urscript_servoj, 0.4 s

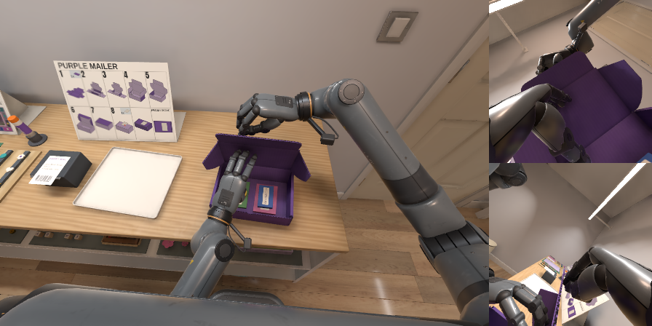R joints 31 36 -23 112 106 -62 -48, 491 35 1108, -4 64 -76, -5 76 64, 0, tips 15 45 122, 24 51 124, 6 50 124, -13 52 121. L joints -32 5 -37 123 41 11 -54, 461 25 963, 85 -25 -46, -44 13 -89, 96, tips 17 13 122, 29 -104 124, 6 -107 125, -18 -106 121. Torso joints 734. Base. Camera 123 6 1479, 59 5 -81, 8 -100 0
servoj([0.5333, 0.6239, -0.4019, 1.9533, 1.8548, -1.0768, -0.8315]) # right
rq_move(255) # right
set_thumb([0.015, 0.045, 0.122]) # right
set_index([0.024, 0.051, 0.124]) # right
set_middle([0.006, 0.050, 0.124]) # right
set_ring([-0.013, 0.052, 0.121]) # right
servoj([-0.5616, 0.0936, -0.6524, 2.1413, 0.7127, 0.1889, -0.9452]) # left
rq_move(0) # left
set_thumb([0.017, 0.013, 0.122]) # left
set_index([0.029, -0.104, 0.124]) # left
set_middle([0.006, -0.107, 0.125]) # left
set_ring([-0.018, -0.106, 0.121]) # left
set_torso([0.734])
set_base([0.000, 0.000, 0.0000])

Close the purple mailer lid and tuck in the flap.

servoj([0.4766, 0.6382, -0.4111, 2.0139, 1.8389, -1.0568, -0.8308]) # right
set_thumb([0.021, 0.070, 0.109]) # right
set_index([0.023, 0.033, 0.115]) # right
set_middle([0.006, 0.042, 0.119]) # right
servoj([-0.5098, 0.1514, -0.6655, 2.1045, 0.7256, 0.2704, -0.9045]) # left
set_index([0.029, -0.107, 0.123]) # left
set_ring([-0.018, -0.108, 0.120]) # left
set_base([0.000, 0.000, 0.0002])
